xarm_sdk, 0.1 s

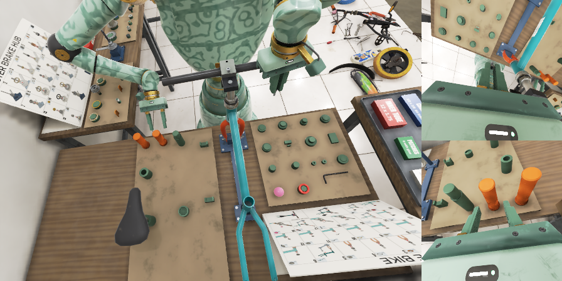R 291 -319 73, 82 1 -57, 1 -100 0, 50. L 404 124 357, 1 0 -100, 18 -98 0, 9. Base. Camera 746 -36 787, -44 -7 -90, 10 99 -13
right.set_servo_cartesian([291.0, -318.8, 73.3, -180.0, -54.9, 0.7])
right.set_gripper_position(389)
left.set_servo_cartesian([403.5, 124.0, 356.9, -179.9, -0.6, 10.2])
left.set_gripper_position(67)
base.move(0.0, 0.0, 0.0)

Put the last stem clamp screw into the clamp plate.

right.set_servo_cartesian([291.0, -319.0, 73.2, -179.9, -54.9, 0.7])
left.set_servo_cartesian([381.3, 91.4, 399.5, -180.0, -0.1, 7.7])
left.set_gripper_position(0)
